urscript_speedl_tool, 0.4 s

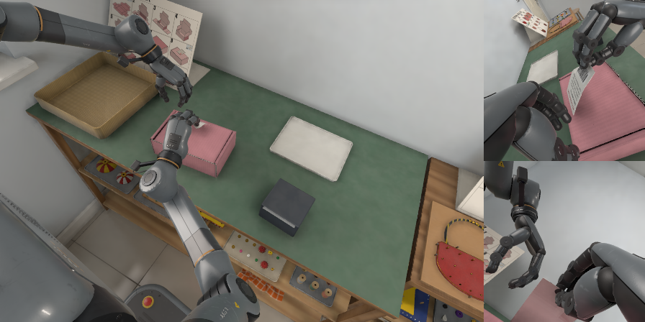R -118 611 578, 27 44 86, 14 -90 42, 0, tips 17 42 122, 24 53 124, 6 53 123, -12 45 119. L -177 632 688, -2 100 -8, -97 -1 23, 31, tips 17 -23 123, 26 -71 124, 6 -70 124, -15 -71 121. Base. Camera 773, 6 81 58, 100 -7 0

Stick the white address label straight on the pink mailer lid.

speedl(in_tool([0.003, -0.055, -0.002, 0.01, 0.00, 0.00]), a=5) # right
rq_move(255) # right
set_thumb([0.000, 0.000, 0.000]) # right
set_index([0.000, 0.000, 0.000]) # right
set_middle([0.000, 0.000, 0.000]) # right
set_ring([0.000, 0.000, 0.000]) # right
speedl(in_tool([0.000, 0.000, 0.000, 0.00, 0.00, 0.00]), a=5) # left
rq_move(172) # left
set_thumb([0.000, 0.000, 0.000]) # left
set_index([0.000, 0.000, 0.000]) # left
set_middle([0.000, 0.000, 0.000]) # left
set_ring([0.000, 0.000, 0.000]) # left
set_base([0.000, 0.000, 0.000])
